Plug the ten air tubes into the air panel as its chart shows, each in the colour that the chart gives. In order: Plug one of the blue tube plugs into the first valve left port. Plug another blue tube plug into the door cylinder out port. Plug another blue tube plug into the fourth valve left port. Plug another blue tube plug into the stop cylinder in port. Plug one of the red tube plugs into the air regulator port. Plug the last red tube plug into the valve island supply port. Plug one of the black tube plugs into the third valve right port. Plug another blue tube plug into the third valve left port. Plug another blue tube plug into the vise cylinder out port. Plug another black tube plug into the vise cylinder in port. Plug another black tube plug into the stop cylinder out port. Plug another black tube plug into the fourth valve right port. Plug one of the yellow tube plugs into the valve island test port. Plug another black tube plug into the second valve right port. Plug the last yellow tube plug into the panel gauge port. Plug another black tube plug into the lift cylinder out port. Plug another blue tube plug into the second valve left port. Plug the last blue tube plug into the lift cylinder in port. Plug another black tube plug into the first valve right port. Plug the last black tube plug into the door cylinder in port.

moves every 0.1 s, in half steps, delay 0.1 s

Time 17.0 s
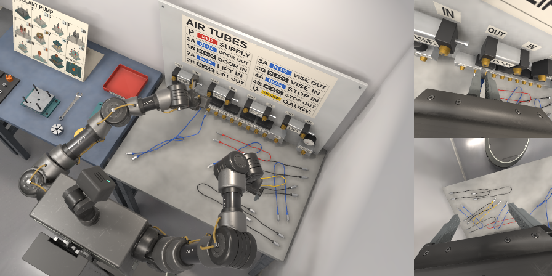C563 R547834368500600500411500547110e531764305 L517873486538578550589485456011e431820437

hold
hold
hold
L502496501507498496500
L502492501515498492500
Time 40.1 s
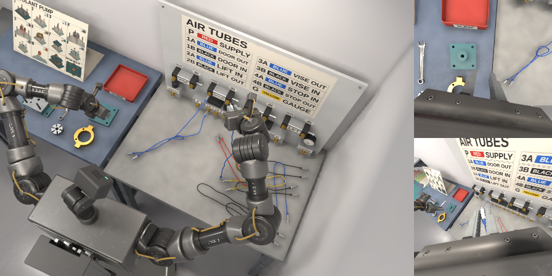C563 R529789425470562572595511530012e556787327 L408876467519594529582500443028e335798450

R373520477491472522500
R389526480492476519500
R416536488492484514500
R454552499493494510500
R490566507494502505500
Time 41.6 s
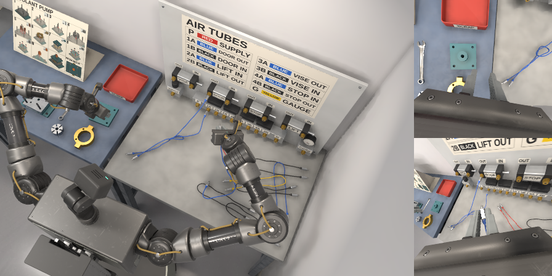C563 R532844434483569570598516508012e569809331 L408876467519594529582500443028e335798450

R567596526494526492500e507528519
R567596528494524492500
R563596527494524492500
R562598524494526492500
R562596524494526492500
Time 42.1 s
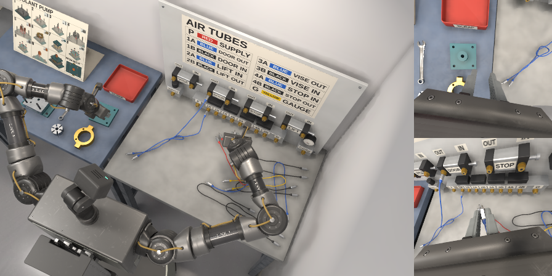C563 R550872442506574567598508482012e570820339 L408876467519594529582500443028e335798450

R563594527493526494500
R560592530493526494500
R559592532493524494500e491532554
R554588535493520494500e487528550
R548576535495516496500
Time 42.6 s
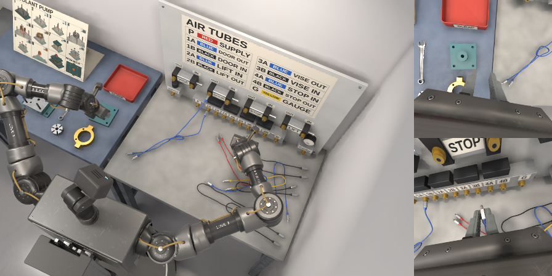C563 R566896449523578559592501462012e569829351 L408876467519594529582500443028e336798450

R536558533499512498500
R525540528501508498500
R514524523
R508512517500500500500
R504504509
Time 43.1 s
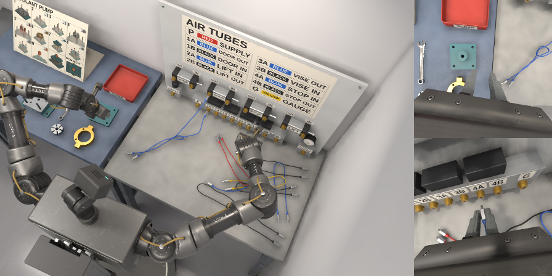C563 R573907456528578556590500456012e566834359 L408876467519594529582500443028e335798450

R501500502
hold
hold
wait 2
R503500503
R506500508
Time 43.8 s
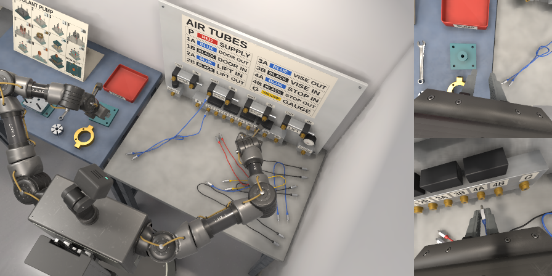C563 R573907456527578556590500456012e566834359 L408876467519594529582500443028e335798450

R507500512
R508500515
R510500515
R508500515
R508500515
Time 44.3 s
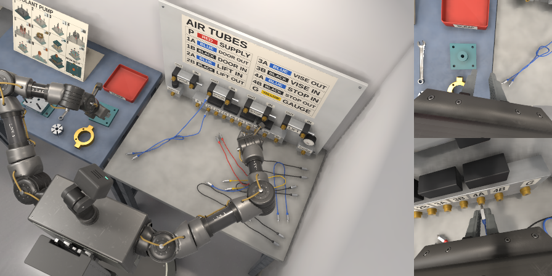C563 R575907460527578556590500456012e565835362 L408876467519594529582500443028e335798450

R509500517
R509500517
R509500517
hold
hold
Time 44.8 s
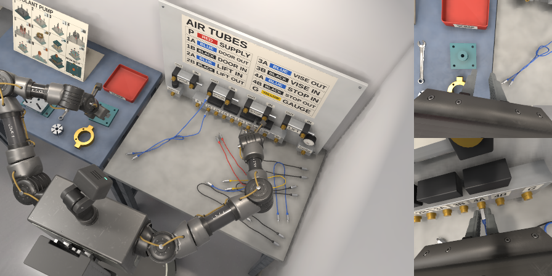C563 R576907461527579555590500457012e564835364 L408876467520594529582500443028e336798450

R503498503
R501500498
R499498498
hold
hold
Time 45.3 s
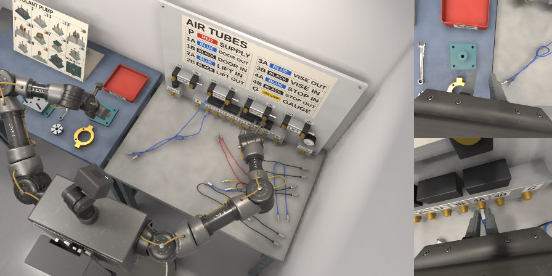C563 R576907461528578556590500456012e564835363 L408876467519594529582500443028e335798450

R498498499500500500516
R501498498
hold
R499498498
R498500499
hold
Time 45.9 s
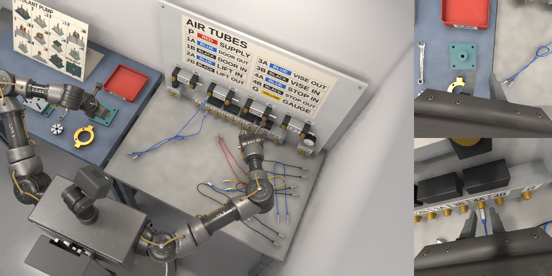C563 R576907461528578556590500456028e564835363 L408876467519594529582500443028e335798450

R500500500
R496492493
R492484485
R484474470500496500500
R477472456500492500500
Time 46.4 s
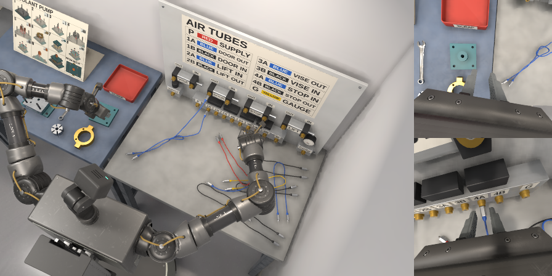C563 R574904458527578556590500457028e566833360 L408876467519594529582500443028e335798450

R466478444498478501500
R456490435493464502500e524484434
R448502428491452504500
R444510427489446503500
R443514423489444501500
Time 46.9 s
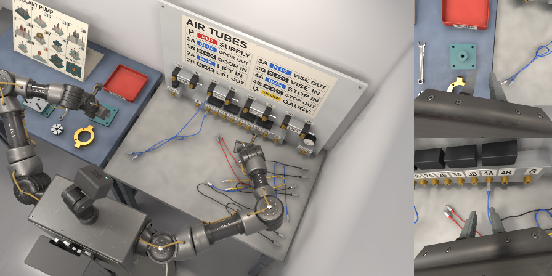C563 R563902441507581558599499488028e572831343 L408876467519594529582500443028e335798450

R443512423489442501500
R443508425489442501500
R443508425488440499500
R441510424488440497500
R443514425490442497500e500492477
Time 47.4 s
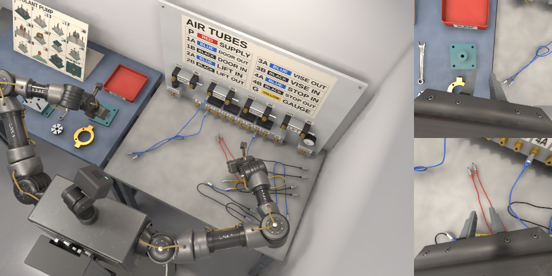C563 R548905422481587547592499539028e574832330 L408876467519594529582500443028e335798450

R445520425490442497500
R446524428491442495500
R447528430491444495500
R450528435492448493500
R463522449495460494500
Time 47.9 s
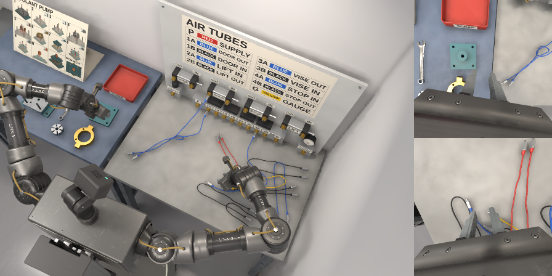C563 R534911404467591527562499578028e574832328 L408876467519594529582500443028e335798450

R476512468497474497500
R490506485
R497502495498496499500
hold
hold
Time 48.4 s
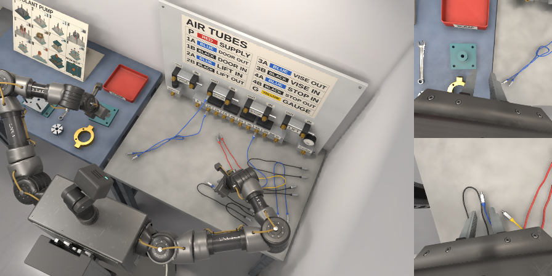C563 R531913399466592521552500585028e574832328 L408876467519594529582500443028e335798450

R486510511
R473522519
R464534523
R466540523500502500500
R477534514
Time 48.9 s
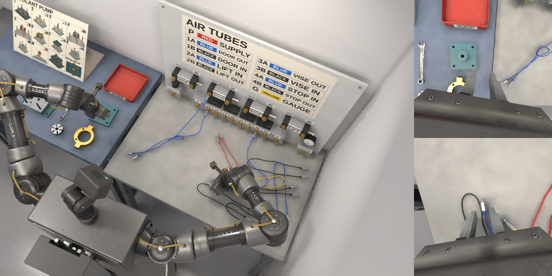C563 R524919404466592521552500585028e574834336 L408876467519594529582500443028e335798450

R490524505e497506516
R498512499
R498504499502500501472
hold
hold
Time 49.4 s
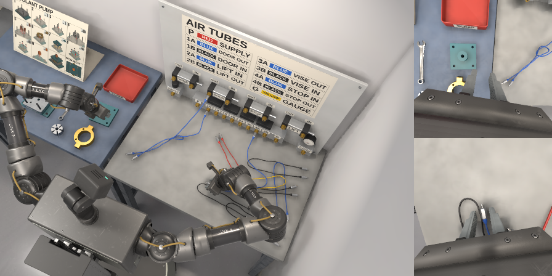C563 R523922404466591522553500585026e573835338 L408876467519594529582500443028e336798450

hold
hold
hold
R502498499
R505490497
R512480493
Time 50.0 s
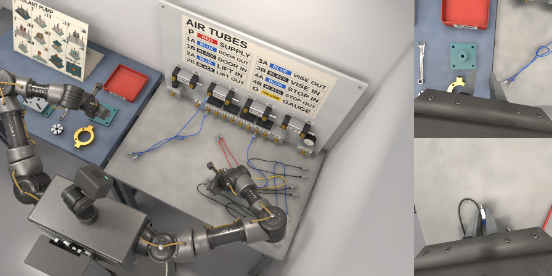C563 R524921404466591522553500585012e573835337 L408876467519594529582500443028e335798450

R527460487500502500500
R542442485500506500500
R552430499498518499500
R558428517498532499500
R560430543500546500500
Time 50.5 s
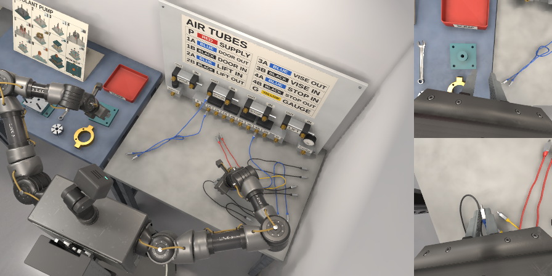C563 R535907404469591526563500577012e574830328 L408876467519594529582500443028e335798450

R561436562500554500500e493468510
R559438569500558500500
R559438569500560500500
R558436567501560498500
R559434567501560498500
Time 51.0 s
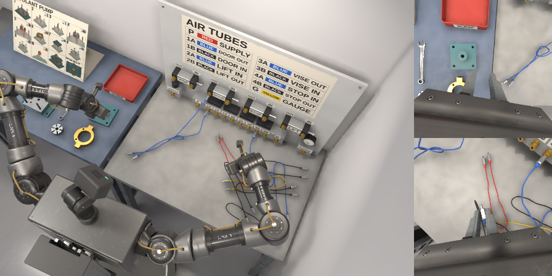C563 R551890420485591538593501536012e572822334 L408876467519594529582500443028e335798450

R559438569501560498500
R560442572501562498500e473458563
R560446574499560498500e467456571
R558450573501558498500e460460578
R555458575501556498500
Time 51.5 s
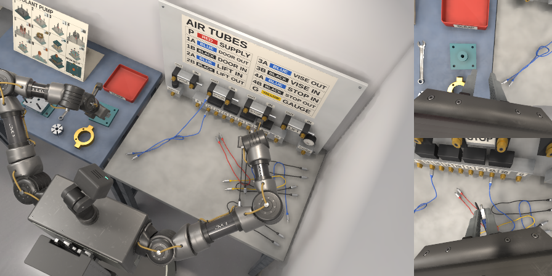C563 R566875439506592540598501483012e565812350 L408876467519594529582500443028e336798450

R551466573501550498500
R542486564501534498500
R532508549501520498500
R521518533
R511516520501502498500
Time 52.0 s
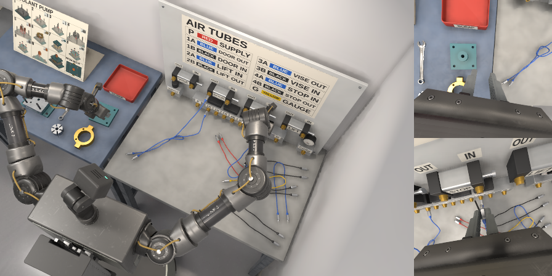C563 R576873453517591536590500456012e555810368 L408876467519594529582500443028e335798450

R504510509
hold
hold
hold
R503500503
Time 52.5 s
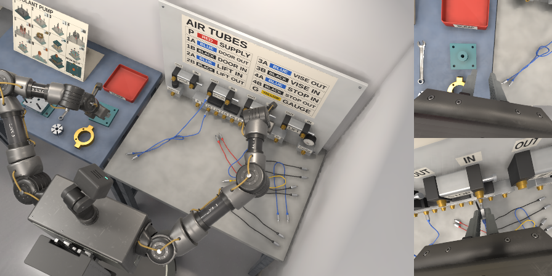C563 R576874455518591537590500456012e555811369 L408876467519594529582500443028e335798450

R506500508
R508500515
R507500519
R508498521
R508498521
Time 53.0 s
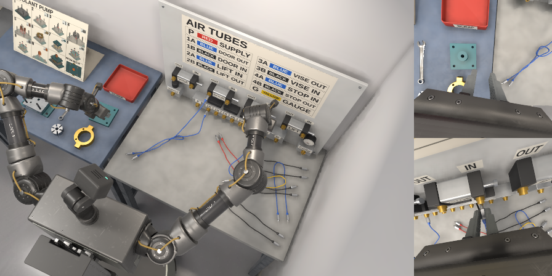C563 R579874458518591536590500456012e552812373 L408876467519594529582500443028e335798450

R508498521
R508498521
hold
hold
R503498505
